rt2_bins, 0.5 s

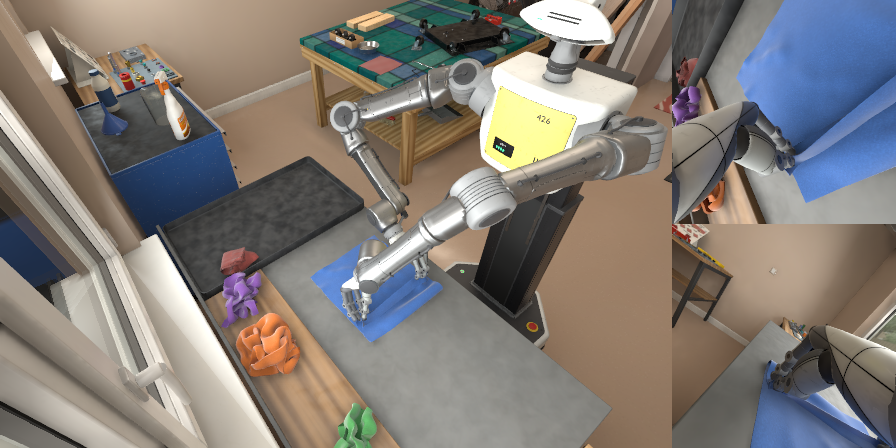R 408 -46 33, 0 47 -88, 0 88 47, 0, tips 17 43 135, 28 51 135, 6 54 135, -11 51 132. L 659 -48 33, 25 49 -84, -12 87 47, 0, tips 17 -42 135, 25 -54 136, 7 -54 136, -11 -51 131. Base. Camera 1027 448 1061, -37 -59 -72, -81 59 -7

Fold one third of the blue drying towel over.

0 128 128 128 128 128 128 255 127 124 129 129 132 129 128 131 129 128 131 128 128 128 129 128 128 128 255 127 133 130 129 124 129 128 125 129 128 126 128 128 128 128
